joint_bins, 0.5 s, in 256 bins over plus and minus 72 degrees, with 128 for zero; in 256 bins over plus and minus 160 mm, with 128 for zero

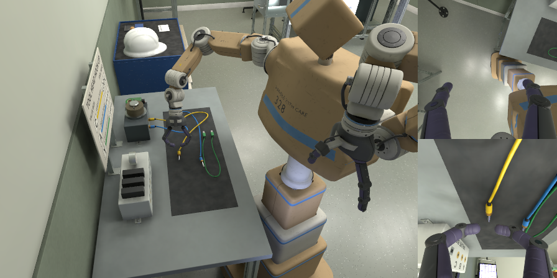R joints 79 69 -114 93 -35 14 -41, 370 -379 48, 19 43 -88, -91 41 0, 23, tips 0 -20 130, 0 20 130. L joints -4 146 44 114 -84 63 -125, 256 318 473, 0 0 -100, 0 -100 0, 126, tips 0 75 146, 0 -74 147. Torso joints 621. Base. Camera 696 582 975, -34 -67 -66, -89 45 -1

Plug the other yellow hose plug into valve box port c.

123 125 128 123 133 129 127 46 128 128 128 128 128 128 128 128 128 128 128 128 128 255 128 128 128 128 128 128 128 128 128 128
